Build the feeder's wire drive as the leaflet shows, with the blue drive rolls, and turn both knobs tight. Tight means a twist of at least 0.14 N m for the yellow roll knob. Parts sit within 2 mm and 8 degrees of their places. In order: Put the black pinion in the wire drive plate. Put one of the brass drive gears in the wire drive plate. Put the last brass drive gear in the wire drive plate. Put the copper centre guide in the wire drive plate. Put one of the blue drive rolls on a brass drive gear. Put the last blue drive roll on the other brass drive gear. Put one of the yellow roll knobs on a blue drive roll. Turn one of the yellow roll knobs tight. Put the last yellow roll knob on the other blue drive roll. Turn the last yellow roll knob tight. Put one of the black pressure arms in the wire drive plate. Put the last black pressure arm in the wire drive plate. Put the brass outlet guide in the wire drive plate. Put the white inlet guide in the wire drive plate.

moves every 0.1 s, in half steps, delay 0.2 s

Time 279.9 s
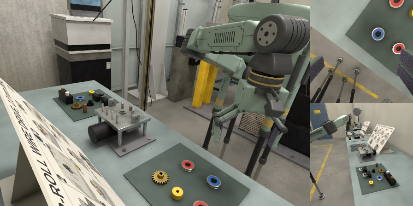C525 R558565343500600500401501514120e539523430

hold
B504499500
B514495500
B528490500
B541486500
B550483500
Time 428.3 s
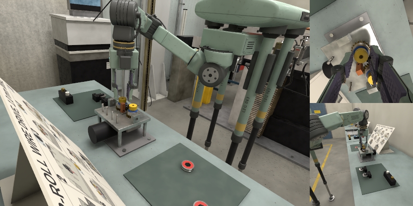C525 R478563398500600500594500533030e494515486

R498500499500398500500e478546493
R500502500500396500500
R500502500500400500500e495510496
R500500500500402500500
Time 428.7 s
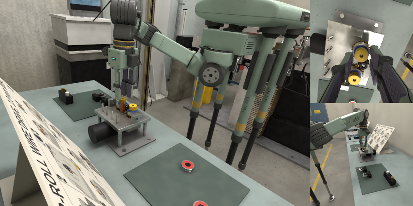C525 R477563398500600500546500589030e490523485

R500498500500400500500e503492500
R500502500501398498500
R500500500500400500500e500498497
R501500498500400500500e502496501
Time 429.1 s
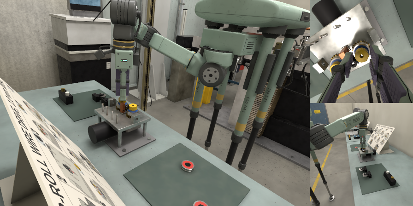C525 R477563398500600500472500596030e489525484

R500500500500398500500e503492500
R500500500500398500500e502498501
R499500502500400500500e498506499
R500500500500398500500e500500500
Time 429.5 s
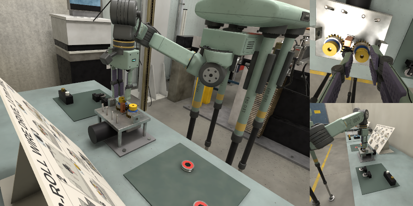C525 R478563397500600500413500550030e489524484

R500500500500398500500e498502499
R500500500501400498500e502494501
R500502500501402498500
R500510500500426500500e497510500
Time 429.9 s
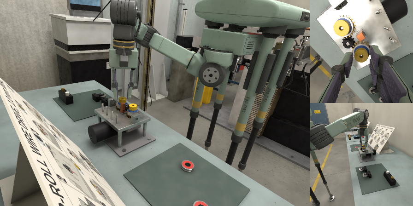C525 R478563398500600500403500475030e489525484

R502520501500452500500e505494507
R502516501500476500500e507488508
Re503494502
hold
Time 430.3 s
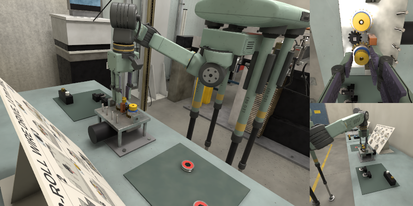C525 R478566398500600501427501432030e489525485

R500500500500500500482
hold
hold
hold
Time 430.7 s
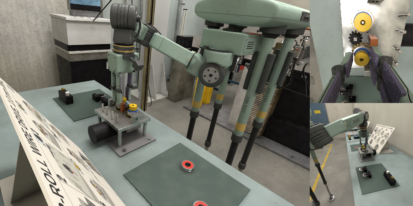C525 R478566398500600500428500431028e489524485

hold
hold
R500500500500508500500
R500500500500548500500
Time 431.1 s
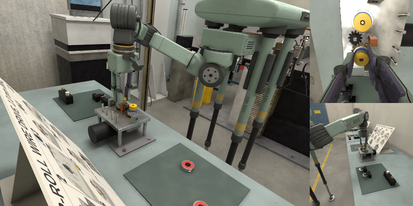C525 R478566398500600500428500431024e489524485

R500500500500588500500
R500500500500606500500
R502500501500610500500e510480503
R502500501500610500500e506490502
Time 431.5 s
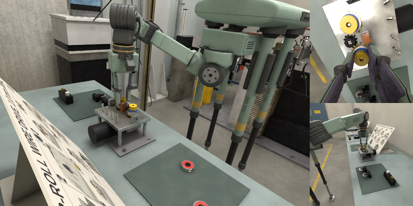C525 R478566397500600500405500470024e491521485

R502500501502610501500e500500500
R502500501502608501500e498502499
R502500501500610500500e499504502
R502500501500610500500e502496501
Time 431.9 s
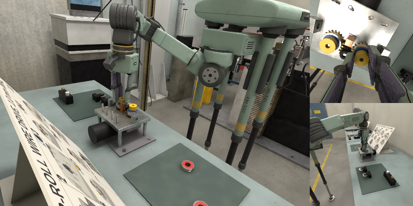C525 R477566397500600500413500550024e492518486

R502500501502608501500e500498500
R503500500502610501500e497506500
R503500500500608500500e498504499
R503500500500608500500e500500500
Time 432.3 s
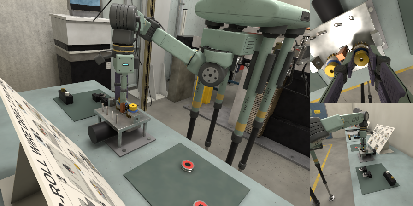C525 R477566398500600500480500598024e492517486

R503500500500608500500e501496498
R503500500500610500500e501498498
R503500500500610500500e501496498
R503500500500610500500
